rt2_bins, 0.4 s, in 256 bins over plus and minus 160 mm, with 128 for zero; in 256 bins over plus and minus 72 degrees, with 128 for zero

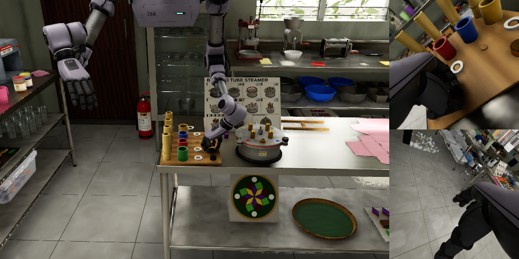R 481 -310 413, 0 0 -100, 82 57 0, 96, tips 15 -12 123, 26 105 124, 5 106 125, -16 106 122, -40 102 103. L 180 190 30, 0 0 -100, 17 99 0, 23, tips 15 -28 124, 22 -66 125, 5 -66 124, -11 -40 64, -27 -38 58. Base. Camera 1582 -103 806, -90 13 -43, 14 99 0

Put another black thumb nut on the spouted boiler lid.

0 128 128 128 128 128 128 0 128 128 128 128 128 128 128 128 128 128 128 128 128 128 128 128 128 156 128 128 128 234 128 134 131 128 126 128 128 127 129 128 128 125 128 128 126 128 128 128
